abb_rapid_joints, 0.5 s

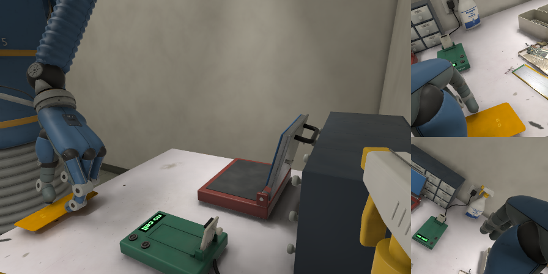R joints 160 2 -1 119 3 -3 -5, 653 -283 400, 0 0 -100, 100 0 0, 154, tips 26 -17 196, 37 167 199, 7 168 200, -22 168 194. L joints 105 -12 35 97 41 40 -27, 608 -154 32, -4 -26 -97, -100 0 5, 33, tips 29 -34 183, 30 -114 181, 11 -72 102, -18 -69 90. Torso joints 323. Camera 1143 -416 328, -49 82 -29, 87 50 -3
T_ROB_R: MoveAbsJ [159.8,1.6,-1.3,119.3,3.1,-3.2,-5.3], vmax, fine, tool0;
T_ROB_R: g_MoveTo 153.6;
T_ROB_R: Set_thumb [26.4,-17.3,196.4];
T_ROB_R: Set_index [37.1,167.0,198.5];
T_ROB_R: Set_middle [7.0,167.8,199.6];
T_ROB_R: Set_ring [-22.0,168.4,193.7];
T_ROB_L: MoveAbsJ [104.6,-12.4,34.9,96.6,41.1,39.5,-27.3], vmax, fine, tool0;
T_ROB_L: g_MoveTo 32.7;
T_ROB_L: Set_thumb [29.0,-34.4,182.9];
T_ROB_L: Set_index [29.8,-114.2,181.4];
T_ROB_L: Set_middle [10.7,-71.9,101.5];
T_ROB_L: Set_ring [-18.5,-69.0,90.1];
Set_torso [323.0];

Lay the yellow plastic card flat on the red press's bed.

T_ROB_R: MoveAbsJ [159.8,1.6,-1.3,119.3,3.1,-3.2,-5.2], vmax, fine, tool0;
T_ROB_R: Set_thumb [26.3,-17.3,196.4];
T_ROB_L: MoveAbsJ [106.7,-9.3,33.7,97.0,40.6,36.3,-28.7], vmax, fine, tool0;
T_ROB_L: g_MoveTo 17.7;
T_ROB_L: Set_thumb [30.0,-39.4,181.9];
T_ROB_L: Set_index [29.7,-109.1,180.1];
T_ROB_L: Set_middle [10.8,-71.9,101.4];
T_ROB_L: Set_ring [-18.4,-69.1,90.2];
